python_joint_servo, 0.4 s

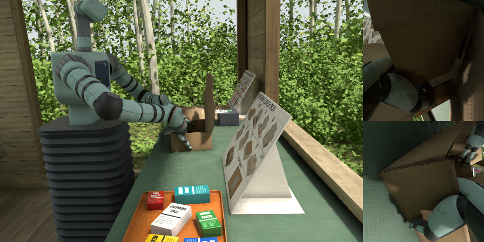R joints 50 53 -67 98 85 -40 -44, 484 -134 18, 44 -1 -90, -6 100 -4, 3, tips 12 25 103, 17 40 103, 4 41 105. L joints 29 42 -51 114 18 -56 -3, 488 119 49, 77 26 -58, -27 96 7, 3, tips 11 -29 105, 18 -44 104, 2 -46 106. Torso joints 310. Base. Camera 556 -1359 434, -8 97 -24, 100 7 -6
right.servo_j([0.877, 0.934, -1.163, 1.715, 1.489, -0.699, -0.761])
right.gripper.move(0.003)
right.move_thumb(0.012, 0.025, 0.103)
right.move_index(0.017, 0.040, 0.103)
right.move_middle(0.004, 0.041, 0.105)
left.servo_j([0.502, 0.728, -0.885, 1.987, 0.306, -0.983, -0.049])
left.gripper.move(0.003)
left.move_thumb(0.011, -0.029, 0.105)
left.move_index(0.018, -0.044, 0.104)
left.move_middle(0.002, -0.046, 0.106)
torso.move(0.310)
base.move(0.000, 0.000, 0.000)

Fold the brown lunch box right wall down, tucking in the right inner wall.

right.servo_j([0.874, 0.918, -1.171, 1.709, 1.440, -0.704, -0.727])
right.gripper.move(0.000)
right.move_thumb(0.018, 0.057, 0.087)
right.move_index(0.016, 0.021, 0.091)
right.move_middle(0.004, 0.029, 0.097)
left.servo_j([0.590, 0.761, -0.888, 1.991, 0.562, -1.069, -0.049])
left.gripper.move(0.042)
left.move_thumb(0.013, -0.010, 0.105)
left.move_index(0.018, -0.069, 0.105)
left.move_middle(0.003, -0.068, 0.105)
